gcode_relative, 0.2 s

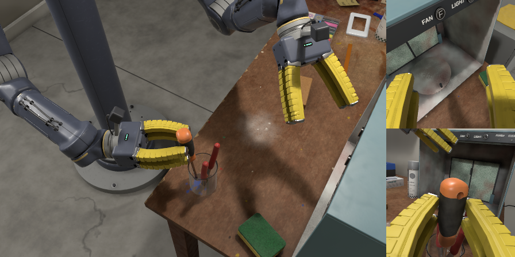R 680 229 182, 34 94 10, 94 -34 1, 31. L 742 482 281, 85 7 -53, 9 -100 1, 89. Camera 1083 165 819, -57 11 -82, 25 97 -4

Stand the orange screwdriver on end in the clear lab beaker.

T1 G91 G1 X0.2 Y-0.5 Z-13.1 A0.0 B0.0 C0.0 S17.3
T2 G91 G1 X0.1 Y-0.1 Z0.0 A0.0 B0.0 C0.0 S88.3
